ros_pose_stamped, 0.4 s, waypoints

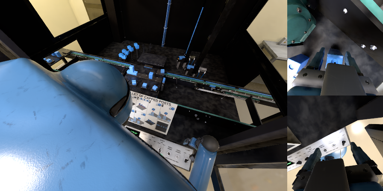R 406 -67 113, 8 3 -100, 26 -97 0, 94. L 141 772 60, 17 30 -94, 87 -49 0, 64. Base. Head 51 53. Camera 77 57 854, 38 47 -80, 77 -63 0
right_pose: {position: {x: 0.4065, y: -0.0673, z: 0.1133}, orientation: {x: -0.991, y: -0.130, z: -0.043, w: 0.007}}
right_gripper: {position: 0.0940}
left_pose: {position: {x: 0.1411, y: 0.7722, z: 0.0600}, orientation: {x: -0.851, y: -0.496, z: -0.151, w: 0.088}}
left_gripper: {position: 0.0637}
base: {forward: 0.0000, left: 0.0000, turn_left: 0.000}
head: {pan: 0.884, tilt: 0.923}

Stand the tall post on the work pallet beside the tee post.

right_pose: {position: {x: 0.4065, y: -0.0671, z: 0.1133}, orientation: {x: -0.991, y: -0.130, z: -0.043, w: 0.007}}
left_pose: {position: {x: 0.1410, y: 0.7722, z: 0.0604}, orientation: {x: -0.850, y: -0.496, z: -0.152, w: 0.088}}
left_gripper: {position: 0.0125}
base: {forward: 0.0001, left: 0.0000, turn_left: 0.000}
